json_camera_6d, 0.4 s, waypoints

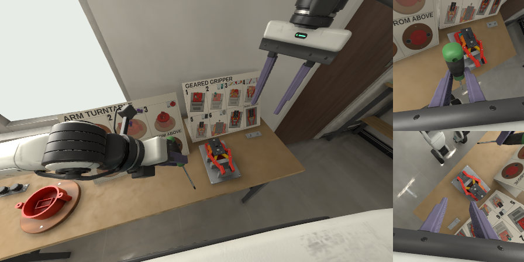R 188 -73 352, -8 72 69, -77 -48 41, 52. L -54 93 408, 44 27 86, 89 -29 -37, 28. Base. Head -10 49. Camera 568, 0 -66 -75
{"right": {"position": [0.188, -0.073, 0.352], "rotation": [-0.628, 0.503, -0.594, -0.774, -0.484, 0.408], "gripper": 0.052}, "left": {"position": [-0.054, 0.093, 0.408], "rotation": [-0.146, -0.919, 0.365, 0.885, -0.286, -0.367], "gripper": 0.028}, "base": [0.000, 0.000, 0.000], "head": [-0.175, 0.848]}

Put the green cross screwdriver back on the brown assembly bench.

{"right": {"position": [0.264, -0.085, 0.363], "rotation": [-0.632, 0.572, -0.523, -0.775, -0.479, 0.412], "gripper": 0.052}, "left": {"position": [-0.114, 0.128, 0.417], "rotation": [-0.594, -0.562, 0.576, 0.648, -0.759, -0.071], "gripper": 0.000}, "base": [0.000, 0.000, 0.000], "head": [-0.165, 0.848]}
